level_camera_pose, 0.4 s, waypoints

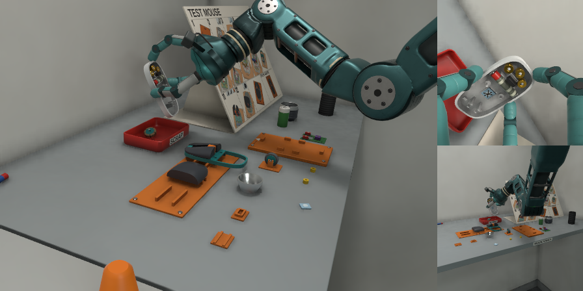R -100 177 789, -84 44 32, 9 -46 88, 64, tips 0 -48 152, 36 21 153, -27 16 154. Base. Camera 307, 3 38 93, 100 -8 0
R475544447416544532509454588064t500500500i500500500m500500500 B500500500

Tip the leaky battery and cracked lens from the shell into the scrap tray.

R470545450419547534519467592050t500512498i491494498m509495497
